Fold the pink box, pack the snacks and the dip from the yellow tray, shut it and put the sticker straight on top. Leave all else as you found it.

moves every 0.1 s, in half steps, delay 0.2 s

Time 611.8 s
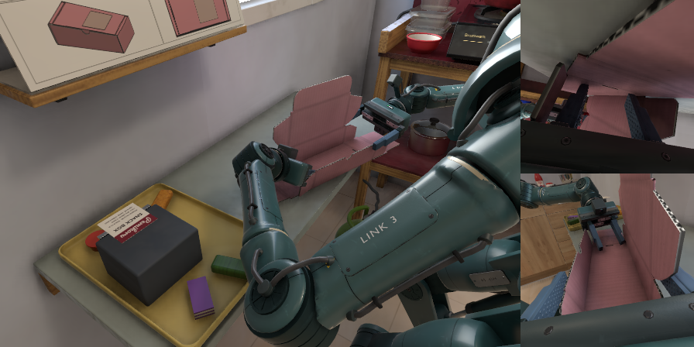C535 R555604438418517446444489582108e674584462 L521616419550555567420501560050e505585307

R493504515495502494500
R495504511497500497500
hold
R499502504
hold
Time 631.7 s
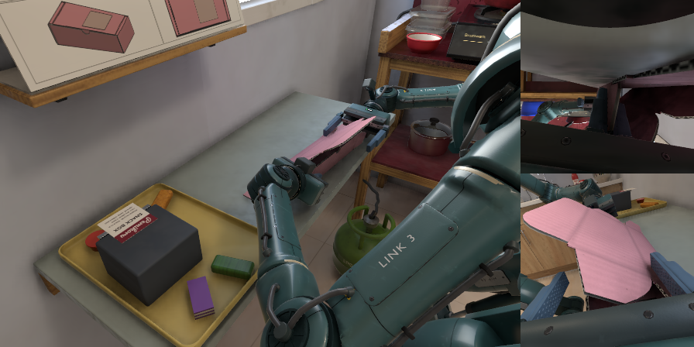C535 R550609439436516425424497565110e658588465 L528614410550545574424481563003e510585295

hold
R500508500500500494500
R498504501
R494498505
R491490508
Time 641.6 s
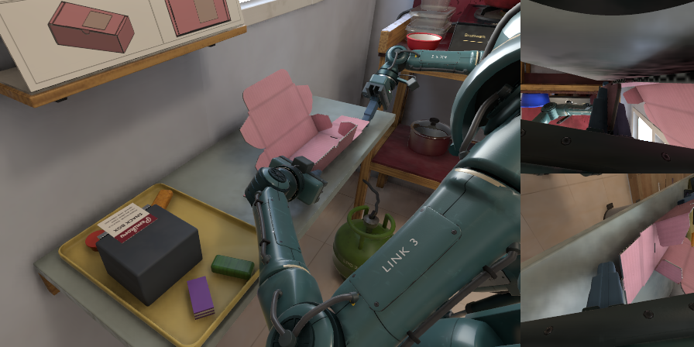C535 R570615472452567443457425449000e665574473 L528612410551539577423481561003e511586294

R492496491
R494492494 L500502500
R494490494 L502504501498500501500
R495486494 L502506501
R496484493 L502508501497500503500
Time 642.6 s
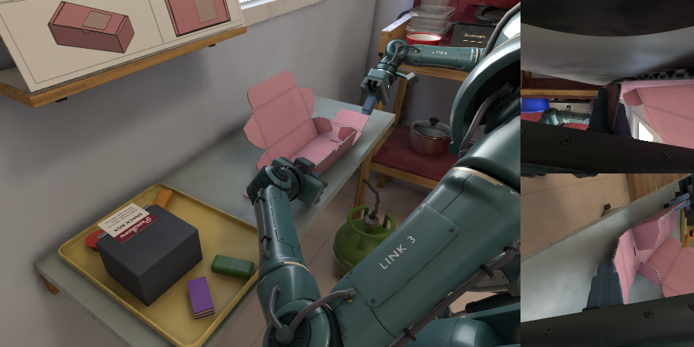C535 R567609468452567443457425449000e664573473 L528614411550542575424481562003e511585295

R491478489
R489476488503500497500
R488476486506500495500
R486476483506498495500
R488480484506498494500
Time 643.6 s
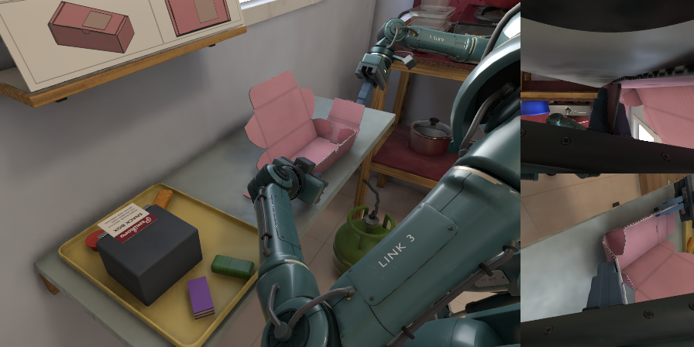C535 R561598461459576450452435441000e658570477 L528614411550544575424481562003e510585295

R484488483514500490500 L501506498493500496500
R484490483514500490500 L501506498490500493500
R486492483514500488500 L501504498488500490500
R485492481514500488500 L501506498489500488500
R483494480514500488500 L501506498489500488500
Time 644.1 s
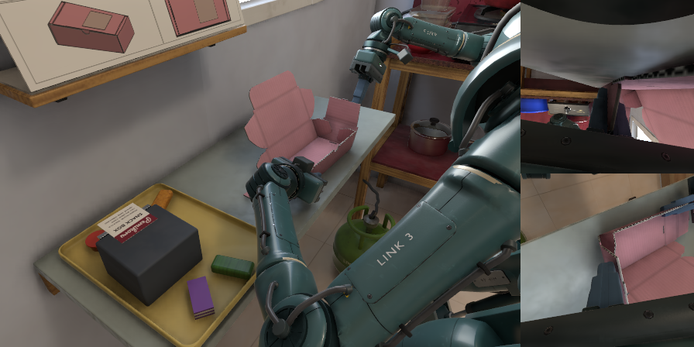C535 R558595457466585460446447434000e649568479 L528614411551545574423485562003e510585296

R484496483512500489500 L501506498488500490500
R486496483511500491500 L500506500490500491500
R489496488509500492500
R492496493506500495500
L502506499496500499500
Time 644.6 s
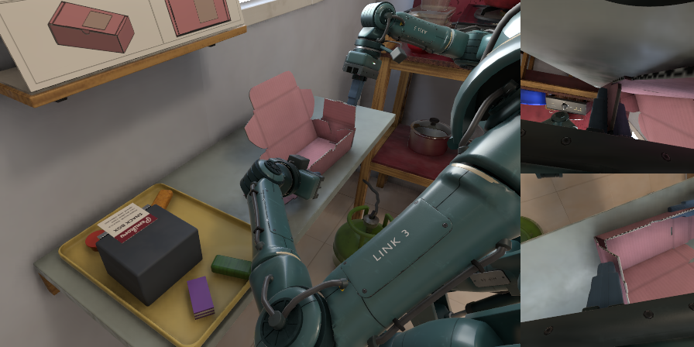C535 R554594451477593472441463428000e638567480 L528614411555545570422498563003e509585298

hold
R500500500500500500500
hold
hold
R497500497500500500514
R494502494501498498509
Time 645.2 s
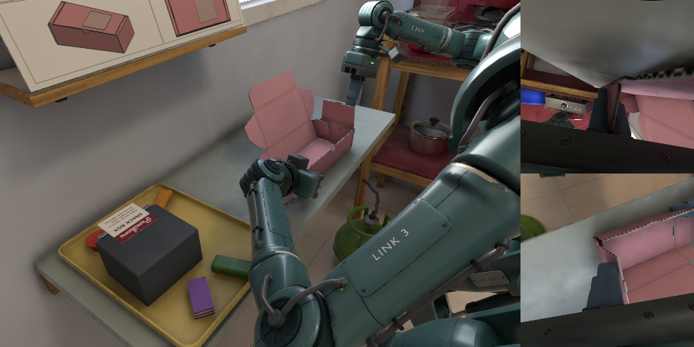C535 R553593451478594473440465428000e635566480 L528614411555546570422499563003e508585298

R492504491502498499500
R492506491502498499509
R490508491502498499500
R490510491503498497514
R492510491
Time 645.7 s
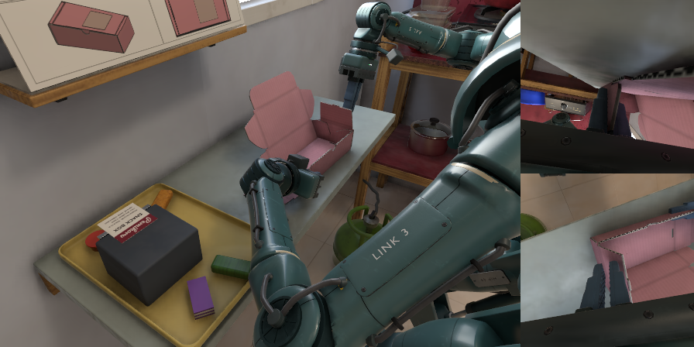C535 R552594450479594474441467426008e633567480 L528614411555546570422499563003e508585298

R496512493503500497522
R496514493
R496516493502500499514
R497518495
R497516497502500499509
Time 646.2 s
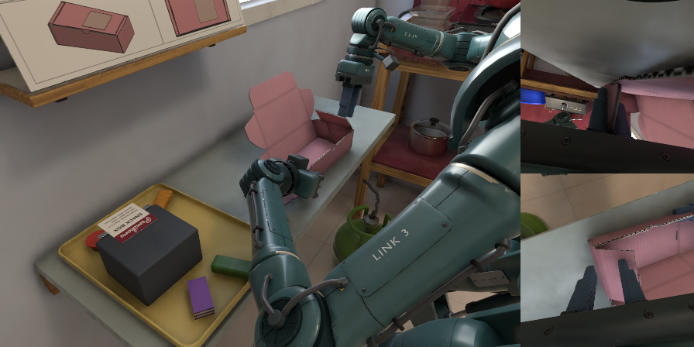C535 R550597447482596477441470425034e630567479 L528614411555546570422499563003e509585298

R500516500503500497500
R500516500503500497507
R502518501
R500518500503500497500
R501516502
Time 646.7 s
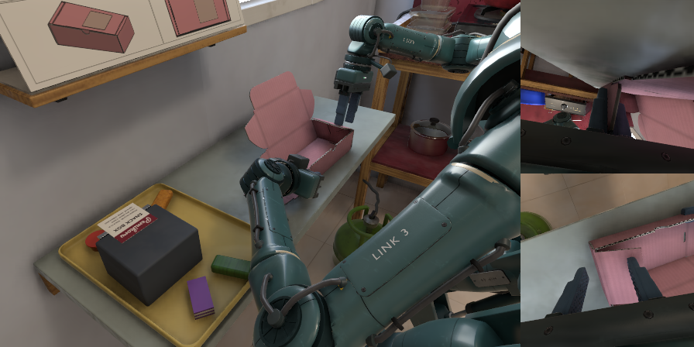C535 R550601447483596479440473425053e629569478 L528614411555546569422499563003e508585298

R501512502503500497500
R501514502506500495500
R498514499506500495503
R496514499506500495500
R498512499506500495497
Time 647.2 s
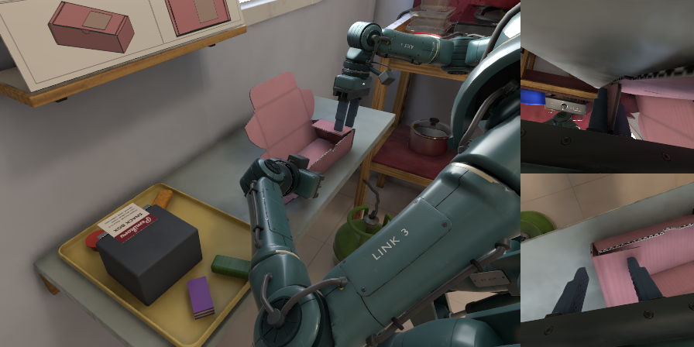C535 R550605447486597482439478424053e628569478 L528614411555546569422499563003e508585298

R498510499
R499508502503500497500
hold
hold
hold
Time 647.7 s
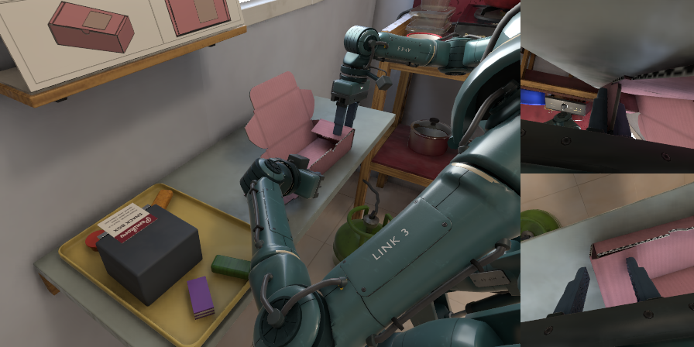C535 R549607447489598485439482423050e626570477 L528614411555546569422499563003e508585298

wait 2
R498504499502500499497
R498506499503500497492
R498508499506500495500
R501510502508500494493
R499510502508500494500
R501510504509500492494
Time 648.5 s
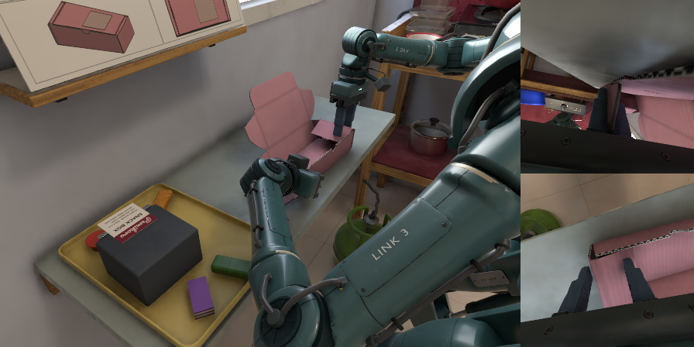C535 R549608447491599488439484422043e624570477 L528614411555546569422499563003e508585298

R499510502508500494500
R501510502508502494493
R503508503506502494494
R502508501506500495495
R501508502506498495500
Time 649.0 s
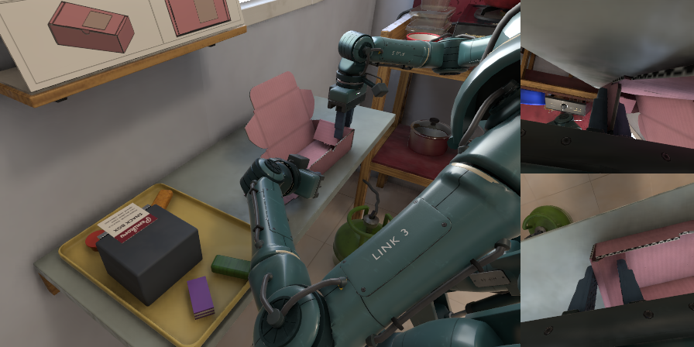C535 R549610447496600495438493422025e621569476 L528614411555546569422499563003e508585298

R503508503506498495492
R501506502503500497500
R500506500501500498495
R501508502
R502508501500500500494
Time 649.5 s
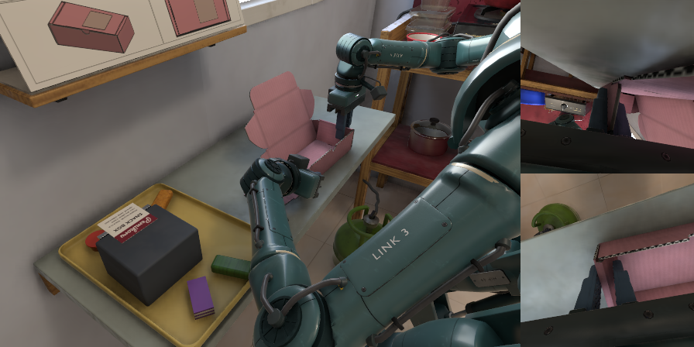C535 R550611448499600500438499422017e619569476 L528614411555546569422499563003e508585298

hold
R500508500
R500510500
hold
R502510501
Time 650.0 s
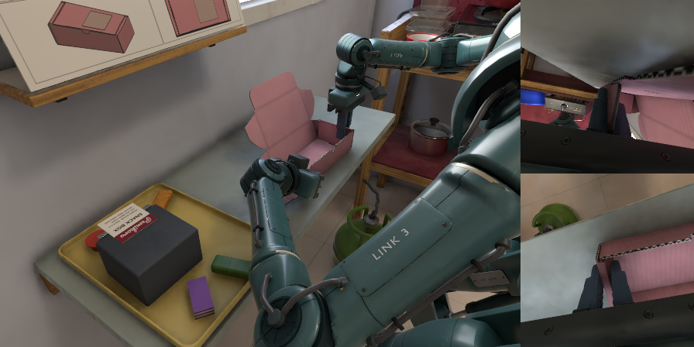C535 R550611448499600499438499422012e620569476 L528614411555546569422499563003e508585298

hold
hold
hold
R500510500
hold
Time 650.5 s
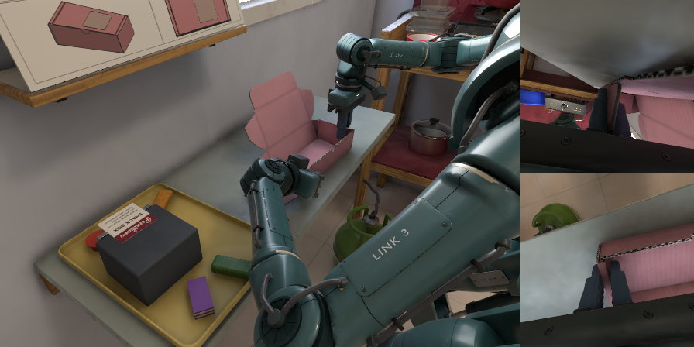C535 R550611448499600499438499422011e620569476 L528614411555546569422499563003e508585298

hold
hold
L500504500501502498514
L498502499501502498509
L496498499501500498500
L496494499501498498507
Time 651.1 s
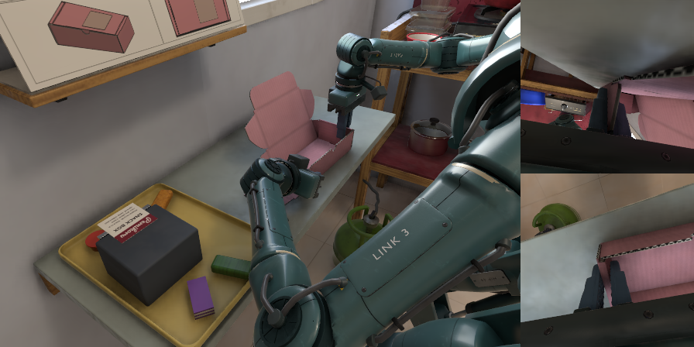C535 R550611448499600500438499422010e620569476 L528614411555546569422499563003e508585298

L495494496498498499500
L492496493498498499510
L486496490498496501500
L483498488498494501508
L479496487498492501500
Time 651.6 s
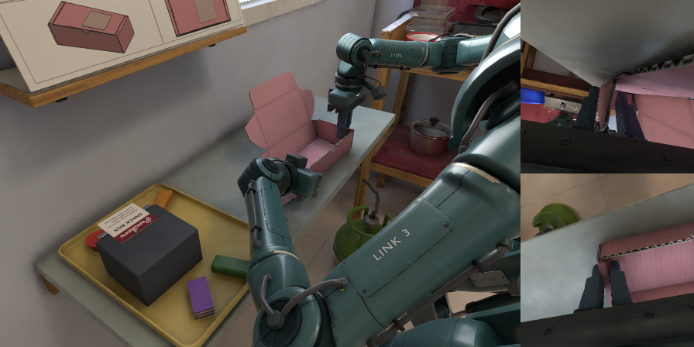C535 R550611448499600500438499422010e620569476 L527614410555546570422500562023e508584297

L477496487497490503508
L476496489497490503500
L478498489498490501509
L476500491497488503500
L474500490495488503511
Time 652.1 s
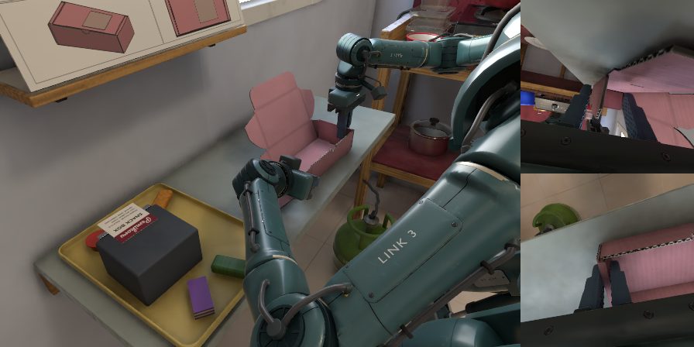C535 R550611448499600500438500422010e620569476 L522612407549549572417500557043e508580293

L474498490496488501500
L474498490498486501512
L473500492497486503500
L475500494495488503510
L476502497496490501500
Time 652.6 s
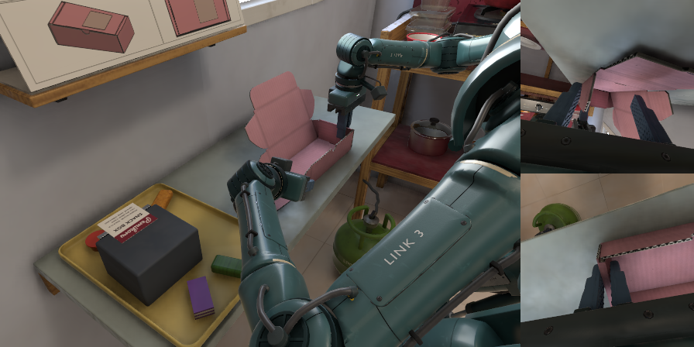C535 R550611448499600500438500422010e620569476 L515612403539552576411500546071e507576288

L479502500498492501510
L479502506
L479502513498498501510
L478502516
L478500518500498500507
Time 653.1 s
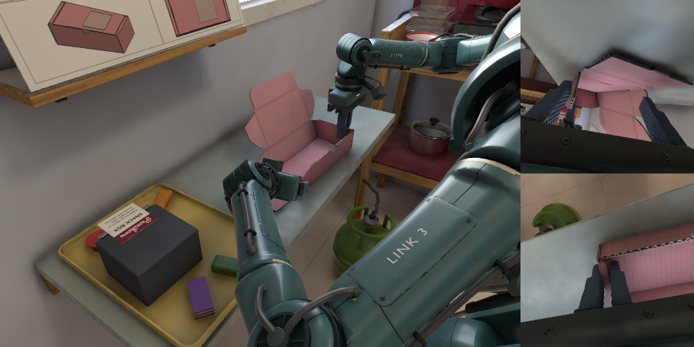C535 R550611448499600500438500422010e620569476 L509612403532555577408500539091e507574287

L476500518500498500500
L480500517498498499503
L483500514
L487502509
hold
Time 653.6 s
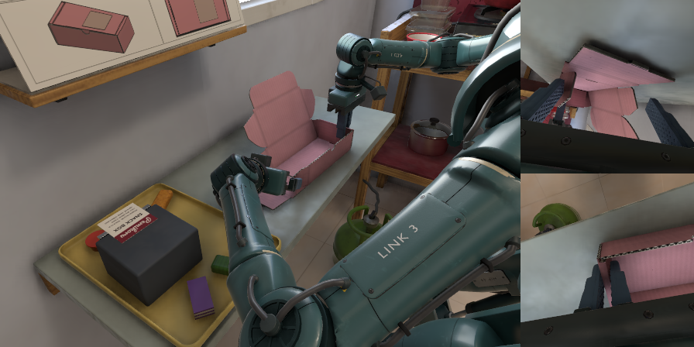C535 R550611448499600500438500422010e620569476 L503612407531556577407500538110e505576292

L497500503
hold
hold
hold
hold
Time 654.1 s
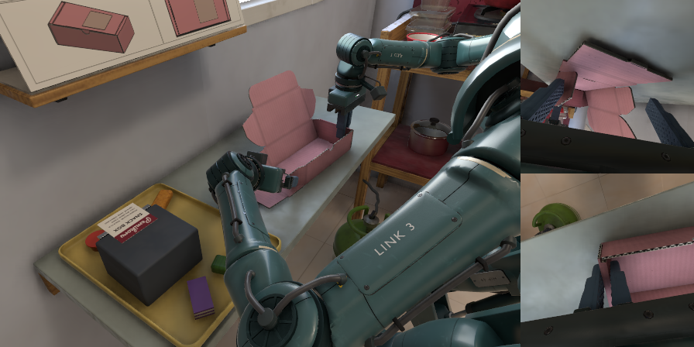C535 R550611448499600500437499422010e620569476 L502612408531556577407500537110e505577293

hold
L499502502
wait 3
L499502504500504500500
L500502508500508500500e493500515
L500502513500514500500
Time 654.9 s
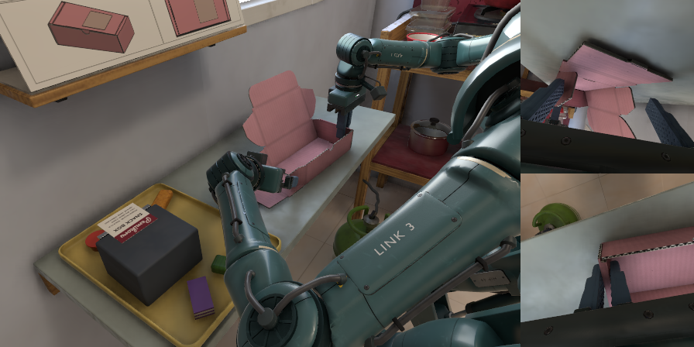C535 R550611448499600500437500422010e620569476 L502612408531556577407500537110e505577294

L502504515500518500500
L502502515500520500500
L504500514500520500500
L507500512499520502500
L509500511500520500500
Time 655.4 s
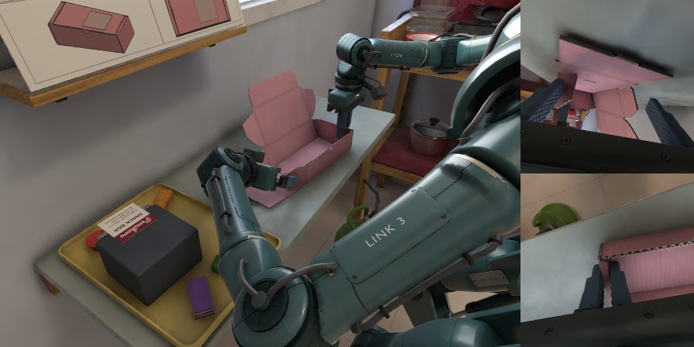C535 R550611448499600500437500422010e620569476 L502613411542556572413500550110e503579300

L508500509500514500500
L506500506500508500500
L506498502500504500500
L506498500501502498493
L507498496
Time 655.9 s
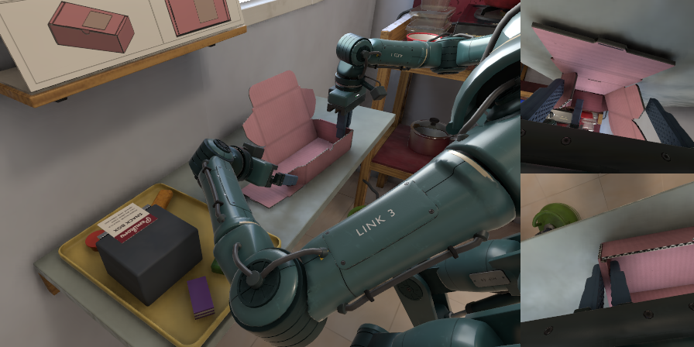C535 R550611448499600500437500422010e620569476 L504612413551556565421500562110e502580307

L508498494501500498492
L509498490502500499500
L511496491502498499495
L511496491
L511498491501500498496
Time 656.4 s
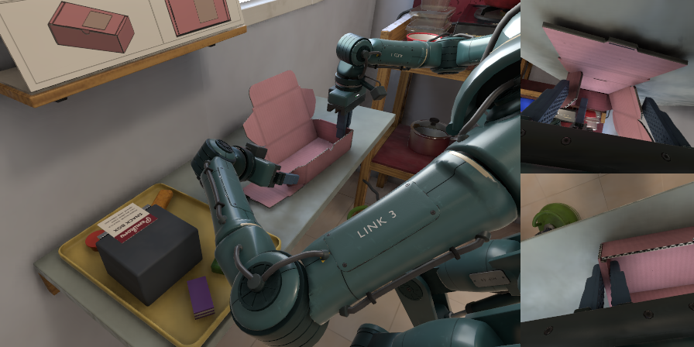C535 R550611448499600500438499422010e620569476 L506611412553555565423500563098e503580305

L511498491
L509498492501500498497
L507498496
L505500497
L502500499
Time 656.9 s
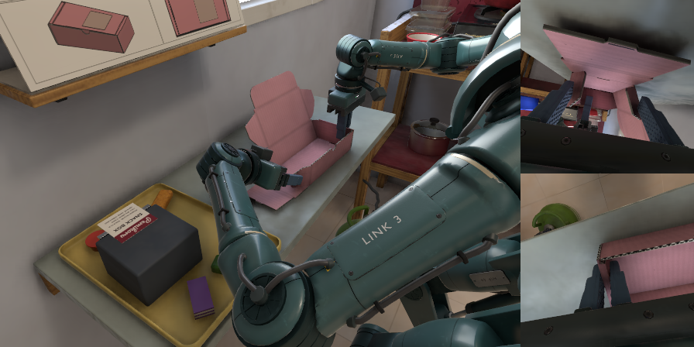C535 R550612448500600500438499422009e620569476 L509611409553554566422500563087e503579301

hold
hold
L500500500502500501504
hold
hold
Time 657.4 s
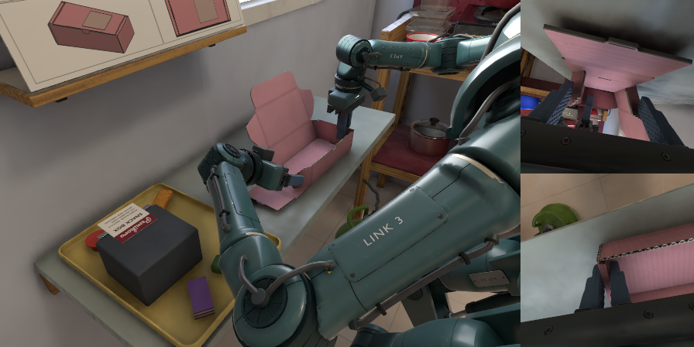C535 R550612448500600500438499422009e620569476 L509610409553554566422500563087e504579301

L500500500500500500497
hold
hold
hold
hold
